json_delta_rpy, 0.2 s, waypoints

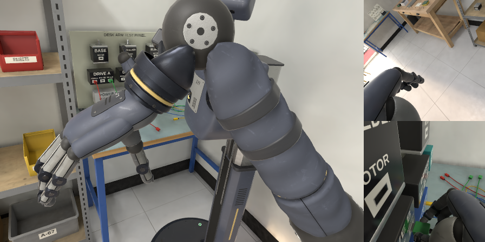R 264 -725 204, 10 -56 -82, -98 -21 3, 6, tips 15 33 124, 15 62 125, 6 45 62, -10 43 55, -22 42 50. L 389 471 441, 0 0 -100, -100 0 0, 96, tips 15 12 123, 21 -106 124, 4 -106 125, -13 -107 122, -28 -104 102. Base. Camera 360 731 666, -24 -86 -46, -97 22 9

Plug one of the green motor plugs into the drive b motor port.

{"right": {"position": {"x": 1.3, "y": -4.0, "z": -1.0}, "rotation": {"roll": 0.0, "pitch": 0.0, "yaw": -0.5}, "grip": 0.00, "thumb": {"thumb_x": 7.5, "thumb_y": 38.0, "thumb_z": -19.1}, "index": {"index_x": 8.3, "index_y": -39.0, "index_z": -22.0}, "middle": {"middle_x": -0.1, "middle_y": 0.1, "middle_z": -0.2}, "ring": {"ring_x": -0.2, "ring_y": 0.3, "ring_z": 0.1}, "little": {"little_x": 0.1, "little_y": 0.4, "little_z": -0.2}}, "left": {"position": {"x": 0.4, "y": -1.0, "z": 0.3}}}
